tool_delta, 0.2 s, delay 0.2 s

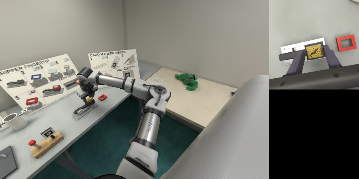R -312 452 468, -31 92 23, 60 0 80, 47. Base. Head -36 39. Camera 535, 0 63 78, 100 0 0

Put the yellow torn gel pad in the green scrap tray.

R500500500500500500476
